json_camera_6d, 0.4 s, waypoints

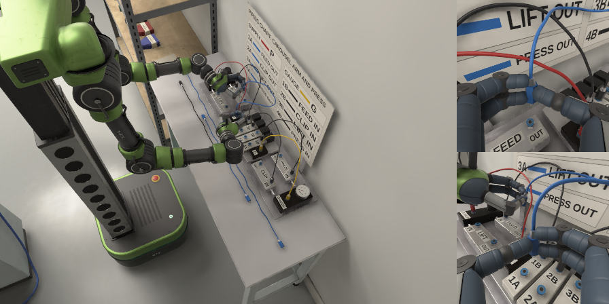R 38 -169 1489, 37 -70 61, 92 16 -36, 3, tips 0 -9 126, 12 11 130, -12 12 131. L 75 -286 1565, 97 19 15, -12 91 -39, 3, tips 0 8 126, 12 -12 131, -12 -12 131. Base. Camera 2105, 0 -54 -84
{"right": {"position": [0.038, -0.169, 1.489], "rotation": [-0.154, -0.697, -0.700, 0.917, 0.164, -0.364], "gripper": 0.003, "thumb": [0.000, -0.009, 0.126], "index": [0.012, 0.011, 0.130], "middle": [-0.012, 0.012, 0.131]}, "left": {"position": [0.075, -0.286, 1.565], "rotation": [0.207, -0.361, -0.909, -0.118, 0.913, -0.390], "gripper": 0.003, "thumb": [0.000, 0.008, 0.126], "index": [0.012, -0.012, 0.131], "middle": [-0.012, -0.012, 0.131]}, "base": [0.000, 0.000, 0.000]}

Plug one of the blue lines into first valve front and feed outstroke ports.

{"right": {"position": [0.044, -0.185, 1.502], "rotation": [-0.047, -0.635, -0.771, 0.930, 0.254, -0.265], "gripper": 0.000, "thumb": [0.000, 0.005, 0.116], "index": [0.012, -0.003, 0.121], "middle": [-0.012, -0.003, 0.122]}, "left": {"position": [0.088, -0.293, 1.574], "rotation": [0.130, -0.448, -0.884, -0.067, 0.886, -0.459], "gripper": 0.000, "thumb": [0.000, -0.005, 0.117], "index": [0.012, 0.003, 0.122], "middle": [-0.012, 0.003, 0.122]}, "base": [0.000, 0.000, 0.000]}
